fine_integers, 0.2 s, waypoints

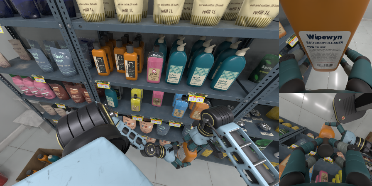R 420 100 975, 0 0 -100, -95 33 0, 12, tips 20 -13 129, 19 15 130, -19 13 129, -19 -13 129. L 416 101 829, 77 -51 -39, -56 -83 -1, 71, tips 19 43 131, 19 -45 131, -19 -45 131, -19 43 131. Camera 100 71 1486, 41 61 -68, 83 -56 0
42021,9971,97456,-18221,25583,-46,1196,2006,-1329,12922,1857,1487,12963,-1857,1328,12942,-1857,-1327,12946,41566,10109,82888,22733,-7036,15175,7088,1879,4251,13070,1857,-4457,13114,-1857,-4462,13109,-1857,4324,13107

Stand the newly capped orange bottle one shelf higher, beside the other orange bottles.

42002,9983,97545,-9028,30066,-41,0,1870,1218,11447,1957,-2504,10159,-1757,-2473,10241,-1757,2469,10148,41455,9942,82888,23241,-6076,15643,5719,1856,742,12314,1957,748,11415,-1857,910,11353,-1857,-795,11397
